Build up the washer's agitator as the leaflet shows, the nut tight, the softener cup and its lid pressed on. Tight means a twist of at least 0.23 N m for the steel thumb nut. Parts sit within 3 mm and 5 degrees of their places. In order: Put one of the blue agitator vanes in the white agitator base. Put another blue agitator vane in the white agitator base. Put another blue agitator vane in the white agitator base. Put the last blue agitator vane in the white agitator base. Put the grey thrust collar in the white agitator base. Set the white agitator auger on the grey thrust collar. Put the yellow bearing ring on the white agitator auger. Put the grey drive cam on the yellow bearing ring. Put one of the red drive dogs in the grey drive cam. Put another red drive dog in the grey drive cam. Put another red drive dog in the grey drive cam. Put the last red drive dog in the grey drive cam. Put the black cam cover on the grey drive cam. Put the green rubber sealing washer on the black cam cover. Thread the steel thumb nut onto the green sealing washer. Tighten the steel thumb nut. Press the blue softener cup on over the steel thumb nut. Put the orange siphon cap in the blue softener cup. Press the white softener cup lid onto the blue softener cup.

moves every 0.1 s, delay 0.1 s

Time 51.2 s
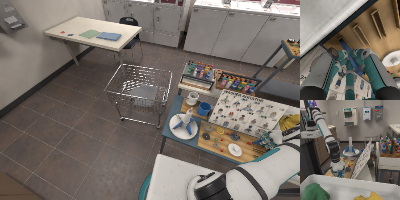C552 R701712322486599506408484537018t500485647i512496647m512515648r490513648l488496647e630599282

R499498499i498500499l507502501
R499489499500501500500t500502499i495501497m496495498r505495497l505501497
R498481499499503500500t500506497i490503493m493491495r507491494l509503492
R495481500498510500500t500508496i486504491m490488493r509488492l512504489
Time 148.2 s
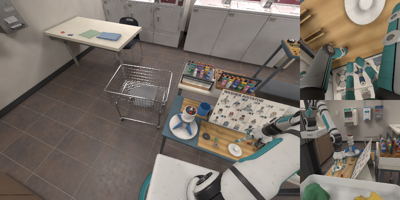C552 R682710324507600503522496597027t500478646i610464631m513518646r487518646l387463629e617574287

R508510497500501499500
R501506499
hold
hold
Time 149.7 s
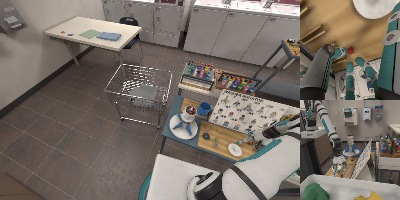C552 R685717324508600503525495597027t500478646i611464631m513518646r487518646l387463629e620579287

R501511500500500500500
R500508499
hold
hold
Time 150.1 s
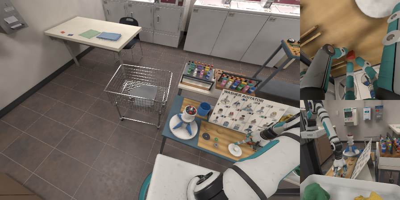C552 R685722324508600503525495597027t500478646i610464631m513518646r487518646l387463629e622584288

R499499500t500502500i502499498m499499500r501499500
Rt500505500m497497500r503496500
hold
Rt500505500m497496500r503496500
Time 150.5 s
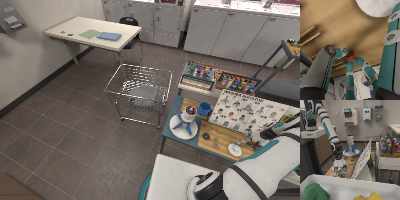C552 R685722325508600503525495597022t500481647i611464631m511516646r489516647l387463629e622584288

Rt500505500m498496500r503496500
Rt500505500m498496500r503496500
Rt500505500m497496500r503496500
Rt500505500m497496500r503495500
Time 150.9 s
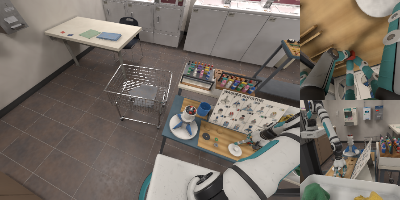C552 R685722325508600503525495597012t500487647i611464631m509512647r492511647l387463629e622584288

Rt500500499m500500499r503495500
R499499499t500499499m500500499r504495500
Rt500501499m499498499r504495502
Rt500507497i501500499m497495498r502498497l501500501
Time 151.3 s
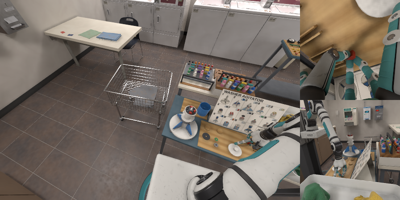C552 R685722325508600503525495597008t500487647i611464631m509512647r495507648l387463629e622584288

Ri498501501r502498495l504501503
R499497499t500506498i497501503m497496498r502497494l505502505
R498491499500498500500i498501502l505502505
R495484498500495500500t500504498i499500501l506502505
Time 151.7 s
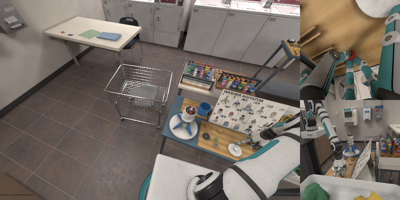C552 R685722324508600503525495597006t500489647i607465635m508511647r494507647l391465633e621583288

R488481494499490501500l503501503
R482485490499486502500i498500501m497495497
R479494489499485502500t500505498l499499499
R479504489499485502500i499501501m496494497
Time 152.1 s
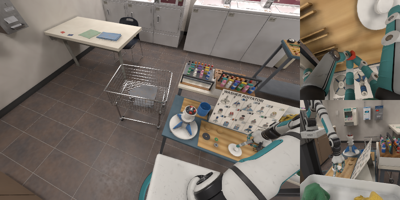C552 R680715322506600504508496600006t500489647i605466636m508511647r494507647l395466636e619576286

R484512492499486501500t500506497i495502503l502500501
R491516494499488501500l502501502
R495513496499493501500l503501502
R498507498i494502503m496494496l504501503
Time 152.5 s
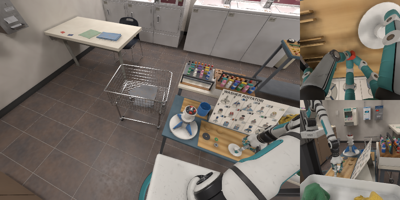C552 R674721318503600503489498599006t500489647i600468639m508511647r494507647l397466637e619576286

R498503499i494502503l503501502
R499500499
hold
Ri499500501l501501501
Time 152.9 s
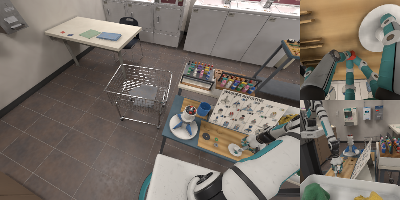C552 R674722318503600503488498599006t500489647i594470642m508511647r494507647l400468640e620578287

Rt500504497m497495497r502497498
Rt500501499m499498499r501499499l501500500
Rt500499500i500500499m500501500r500501500l500499500
Ri501500499l499499499
Rm501501500r499501500
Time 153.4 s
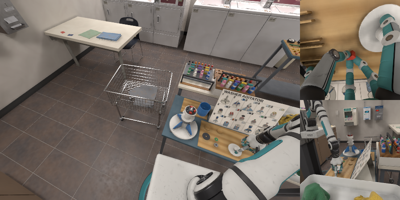C552 R674722318503600503488498599008t500488647i594469642m508512647r494508647l400467640e620578287

Rt500499500r499501500l500500499
Rt500497500m502502500r498503500l499500499
Rt500493500i506498497m504505500r495506500l493498495
Rt500491500i509497494m505507500r494509500
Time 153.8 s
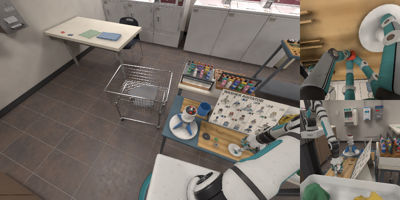C552 R674722318503600503488498599015t500485647i596469641m510514647r492510647l404468643e620578287

Ri511496493m504505500l485496489
Ri509497493m501502500l489497492
Ri507498495
R499497499i506498495l496499496
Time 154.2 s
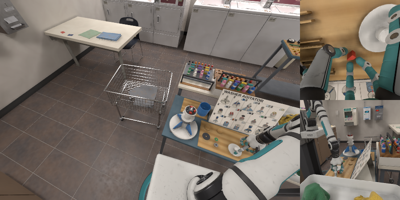C552 R674722318503600503488498599028t500478647i607465634m513519647r487517647l393465634e620578287

R500489500m500499500l495498495
R501480501501503500500i503499497
R503478503502511501500
R507478507502520501500
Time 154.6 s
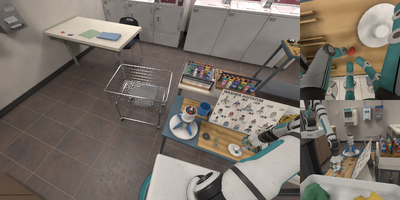C552 R675716319503600504496496600028t500478647i612464629m513518647r487518647l388463630e618573285

R510477510502528502500
R512474512503531503500
R513474510503531503500
R512475507503529503500
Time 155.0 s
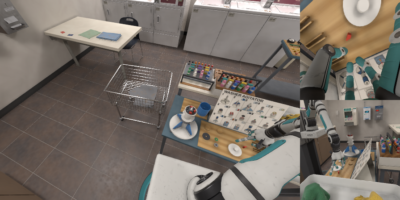C552 R679707323502600506535494594028t500478647i612463629m513518647r487518647l388463629e617571285

R508478502502524502500
R503481497502520502500
R499485493502517502500
R496487490501516502500
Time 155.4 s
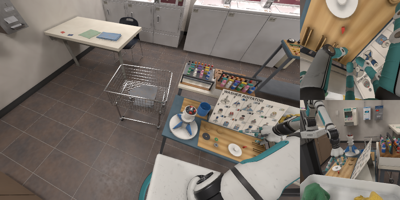C552 R682698324501600509566493575028t500478647i612463629m513518647r487518647l388463629e615568282

R492491488501517502500
R490494487502517502500
R489500487502517502500
R489505488501518502500
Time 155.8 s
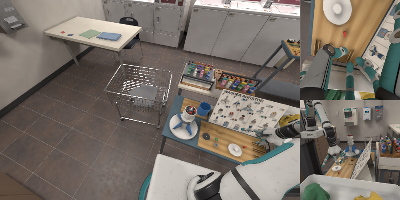C552 R679695319500599511583494555028t500478647i612463629m513518647r487518647l388463629e613563279

R489510491501519503500
R490514493501520503500
R492521496502524504500
R494526499502528505500
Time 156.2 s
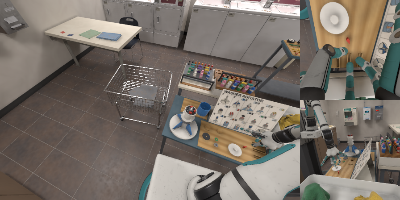C552 R675700316500599513596497526028t500478647i612463629m513518647r487518647l388463629e613562278

R496525500501526505500
R498521500501522503500
R498515500501514502500
R499510500501506501500
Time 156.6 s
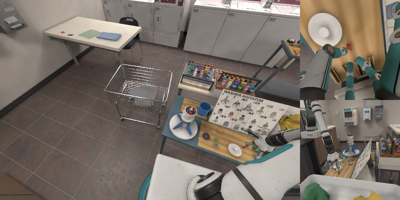C552 R673711316498599515599503489028t500478647i612463629m513518647r487518647l388463629e618569279

R499505500
hold
hold
R498502500500493500500
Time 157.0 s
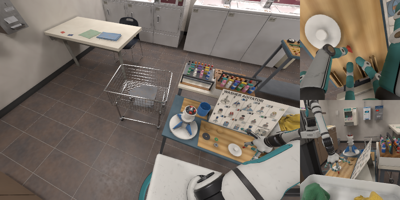C552 R673714316498599516599504487028t500478647i612463629m513518647r487518647l388463629e619571280

R497506501500486500500
R497511502500485499500
R497515502500487499500
R497515502500492500500
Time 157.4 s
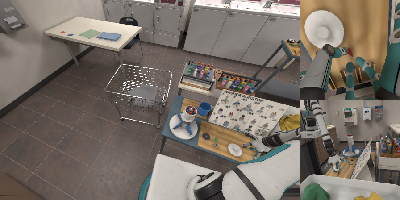C552 R673719317495599515600504507028t500478647i612463629m513518647r487518647l388463629e621575281

R498511501
R499505501
hold
hold
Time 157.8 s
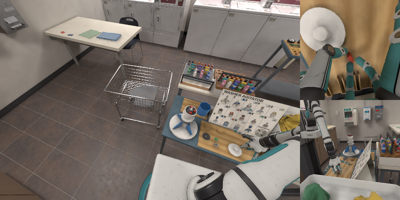C552 R672722318495599515599504510028t500478647i612463629m513518647r487518647l388463629e622578282

Rt500503500m498498500r501498500
Rt500506500m496496500r503496500
Rt500506500m496495500r503496500
Rt500506500m496495500r503496500
Rt500506500m496495500r503496500
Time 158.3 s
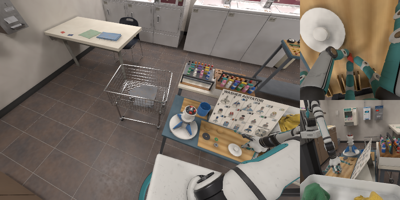C552 R672722318495599515599504510018t500484647i612463629m510514647r489514647l388463629e622577282

Rt500506499m496495499r503496499
Rt500502499m499498499r501499499
Rt500505497i499500501m497496497r503497498l502501502
Rt500507496i497501503m496494496r504495497l506502505
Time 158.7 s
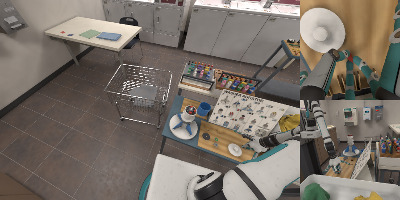C552 R672722318495599515599504510013t500486648i612463629m508512648r490513647l388463629e622577282

Ri495502505m496495496
Ri494502505m496494497l506502505
R499497499i494502505l506502505
R498490499500497499500i494502505l506502505
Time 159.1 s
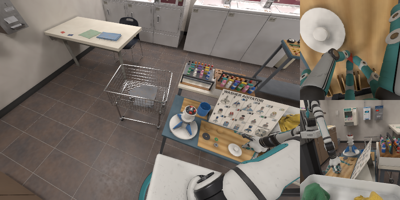C552 R672722318495599515599504510011t500487647i606466635m508511647r491511647l395466636e622577282

R495481500500493498500i494502504m495495496r504497497l506502504
R486472505500484497500i494502504l506502504
R476466509499474495500i494502504l505502503
R470462512498469494500i494502504r505497498l505502503
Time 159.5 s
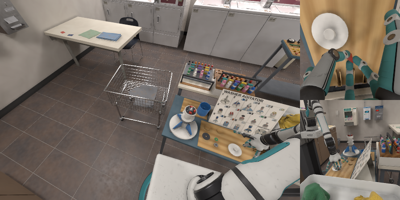C552 R668713319496599514596500528011t500488647i600468639m508511647r491511646l401468640e618571282

R468461513498468494500
R469461513498467494500i496501502l503501502
R470462513497467494500
R469463514497467495500
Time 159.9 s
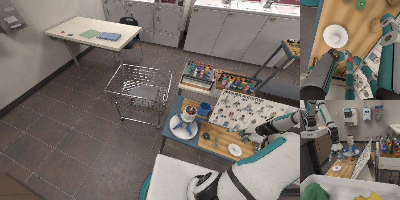C552 R655696325501600510570493571011t500488647i594469643m508511647r491512647l406469643e604555283

R469464513497467496500
R469466511496467496500
R468467511496467496500
R467468512496467497500
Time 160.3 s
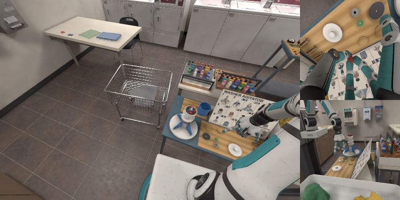C552 R639678331505600505519494598011t500488647i593470643m508511647r491512647l406470643e585542280

R467469512495468497500
R467471513495468497500
R466472513495467498500
R465473513494467498500
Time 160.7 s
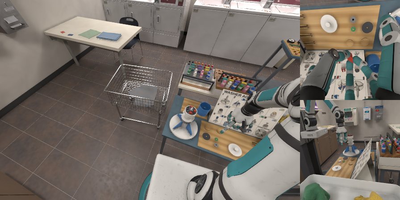C552 R626667336508600501474501597011t500488647i593470643m508511647r491512647l406470643e576537277

R463474513494467498500m494495497r506497497
R463476514494467499500
R464477514494468499500
R464478514494468500500
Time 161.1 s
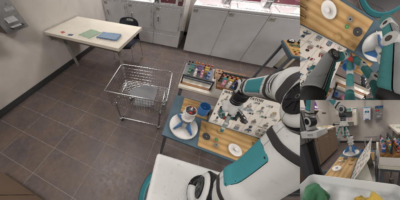C552 R610656343512599497430511571011t500488647i593470643m508511648r491512647l406470643e565533273

R464479514493467500500
R464482515492467500500
R464484515492468500500
R464487515492468501500
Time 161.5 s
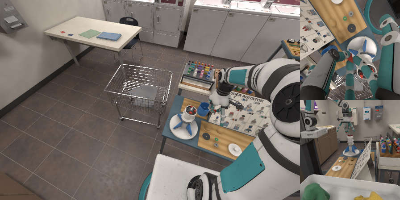C552 R592646350517598492404518519011t500488647i593470643m508511648r491512647l406470643e558532272

R463490515492468502500
R462494516492468502500
R462497517492468502500t500505497m493495495r506497497
R465502516492470502500
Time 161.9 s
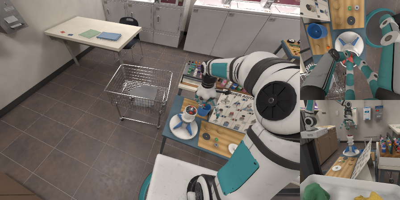C552 R577643357519597489405516474011t500488647i593470643m508511648r491512647l406470643e555533275

R469507513492472502500
R475513509492475502500
R481517507493477502500
R488521504494478502500
